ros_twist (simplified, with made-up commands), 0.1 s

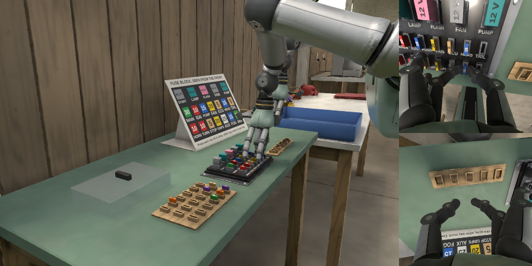R 416 -270 101, 2 12 -99, 18 98 12, 20, tips 0 -20 145, 23 96 135, 0 18 146, -23 103 129. L 433 -33 43, 2 12 -99, -17 -98 -12, 1, tips 0 9 144, 23 -79 145, 0 -10 146, -23 -77 145. Base. Camera 262 951 373, 36 -90 -26, -93 -37 -1

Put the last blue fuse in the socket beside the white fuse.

right_twist: {linear: {x: 0.000, y: 0.000, z: 0.000}, angular: {x: 0.00, y: 0.00, z: 0.00}}
right_gripper: {position: 0.020}
right_thumb: {thumb_x: 0.000, thumb_y: 0.000, thumb_z: 0.000}
right_index: {index_x: 0.000, index_y: 0.000, index_z: 0.000}
right_middle: {middle_x: 0.000, middle_y: 0.000, middle_z: 0.000}
right_ring: {ring_x: 0.000, ring_y: 0.000, ring_z: 0.000}
left_twist: {linear: {x: -0.002, y: 0.006, z: 0.084}, angular: {x: 0.00, y: 0.00, z: 0.00}}
left_gripper: {position: 0.001}
left_thumb: {thumb_x: 0.000, thumb_y: 0.000, thumb_z: 0.000}
left_index: {index_x: 0.000, index_y: 0.000, index_z: 0.000}
left_middle: {middle_x: 0.000, middle_y: 0.000, middle_z: 0.000}
left_ring: {ring_x: 0.000, ring_y: 0.000, ring_z: 0.000}
cmd_vel: {linear: {x: 0.000, y: 0.000}, angular: {z: 0.00}}
